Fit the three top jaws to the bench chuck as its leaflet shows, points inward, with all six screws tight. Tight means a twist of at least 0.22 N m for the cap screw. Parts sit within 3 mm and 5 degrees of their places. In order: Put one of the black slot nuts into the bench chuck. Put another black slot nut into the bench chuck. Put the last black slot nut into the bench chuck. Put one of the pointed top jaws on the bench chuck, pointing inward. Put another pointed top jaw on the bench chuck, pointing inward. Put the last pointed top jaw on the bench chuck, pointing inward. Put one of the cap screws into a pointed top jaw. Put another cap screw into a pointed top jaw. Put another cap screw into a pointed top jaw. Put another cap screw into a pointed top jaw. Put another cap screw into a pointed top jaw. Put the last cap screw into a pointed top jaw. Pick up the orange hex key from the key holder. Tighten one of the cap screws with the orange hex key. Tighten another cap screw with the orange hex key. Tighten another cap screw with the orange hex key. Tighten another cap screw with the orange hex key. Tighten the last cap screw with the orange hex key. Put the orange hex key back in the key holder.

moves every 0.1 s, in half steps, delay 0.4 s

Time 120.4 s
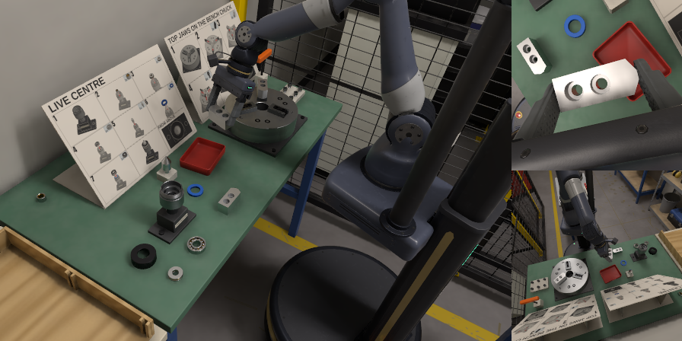C542 R494668492470591470429500571076e575564487

B512458500
B510467500
B508475500
B505485500
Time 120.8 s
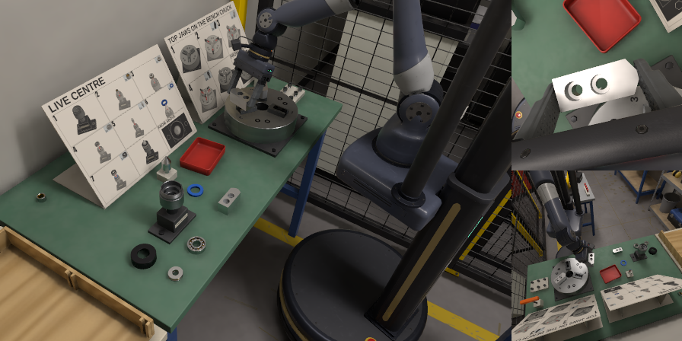C542 R508668517470591470429500571076e588564511

B502494500
hold
hold
hold
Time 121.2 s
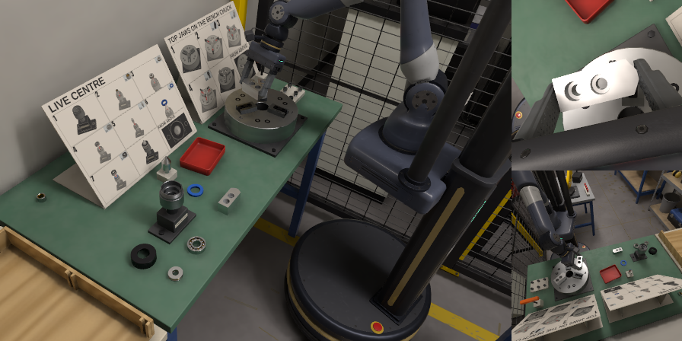C542 R515668530470591470429500571076e596564525

hold
R522504509499494502500
R544512519497486501500
R568522530495478503500
